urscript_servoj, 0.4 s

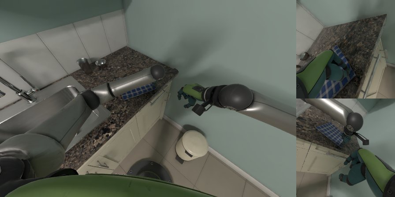R joints 65 57 -68 137 51 -65 43, 432 -108 125, 12 9 -99, 79 59 14, 18, tips 15 23 125, 15 70 126, 6 43 75, -10 40 66, -21 39 59. L joints 59 17 -66 88 22 -95 78, 618 56 21, 0 1 -100, -93 -36 -1, 0, tips 14 -41 125, 17 -50 125, 7 -45 63, -10 -43 56, -22 -42 51. Camera 123 11 533, 59 9 -80, 15 -99 0
servoj([1.1317, 1.0031, -1.1923, 2.3876, 0.8934, -1.1326, 0.7578]) # right
rq_move(207) # right
set_thumb([0.015, 0.023, 0.125]) # right
set_index([0.015, 0.070, 0.126]) # right
set_middle([0.006, 0.043, 0.075]) # right
set_ring([-0.010, 0.040, 0.066]) # right
set_little([-0.021, 0.039, 0.059]) # right
servoj([1.0329, 0.2954, -1.1599, 1.5375, 0.3884, -1.6593, 1.3578]) # left
rq_move(255) # left
set_thumb([0.014, -0.041, 0.125]) # left
set_index([0.017, -0.050, 0.125]) # left
set_middle([0.007, -0.045, 0.063]) # left
set_ring([-0.010, -0.043, 0.056]) # left
set_little([-0.022, -0.042, 0.051]) # left

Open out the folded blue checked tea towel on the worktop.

set_index([0.015, 0.069, 0.126]) # right
set_middle([0.006, 0.044, 0.075]) # right
set_little([-0.021, 0.039, 0.060]) # right
servoj([1.0406, 0.2982, -1.1522, 1.5472, 0.3955, -1.6725, 1.3523]) # left
rq_move(220) # left
set_thumb([0.015, -0.023, 0.125]) # left
set_index([0.015, -0.068, 0.126]) # left
set_middle([0.007, -0.044, 0.072]) # left
set_ring([-0.010, -0.041, 0.065]) # left
set_little([-0.021, -0.040, 0.059]) # left
